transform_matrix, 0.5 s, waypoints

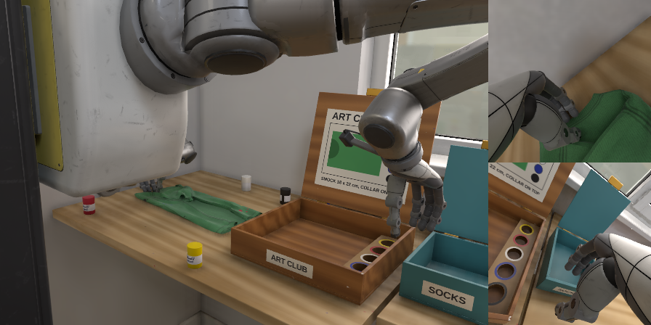R 501 -310 173, 0 0 -100, 97 -26 0, 56, tips 13 15 134, 25 87 135, 6 87 135, -11 87 132. L 608 581 17, 0 0 -100, -4 -100 0, 16, tips 16 -34 134, 25 -66 135, 6 -66 135, -11 -67 131. Base. Camera -254 -548 471, 74 62 -25, 65 -76 2
right matrix: 0.257 0.966 -0.002 0.501 0.966 -0.257 0.004 -0.310 0.004 -0.003 -1.000 0.173; gripper: 0.056; thumb: 0.013 0.015 0.134; index: 0.025 0.087 0.135; middle: 0.006 0.087 0.135; ring: -0.011 0.087 0.132
left matrix: 0.999 -0.038 -0.005 0.608 -0.038 -0.999 0.001 0.581 -0.005 -0.001 -1.000 0.017; gripper: 0.016; thumb: 0.016 -0.034 0.134; index: 0.025 -0.066 0.135; middle: 0.006 -0.066 0.135; ring: -0.011 -0.067 0.131
base: 0.000 0.000 0.000

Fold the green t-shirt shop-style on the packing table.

right index: 0.025 0.086 0.135
left matrix: 0.999 -0.038 -0.005 0.608 -0.038 -0.999 0.002 0.581 -0.005 -0.002 -1.000 0.015; gripper: 0.000; thumb: 0.017 -0.042 0.135; index: 0.024 -0.056 0.136; middle: 0.006 -0.057 0.135; ring: -0.011 -0.056 0.132
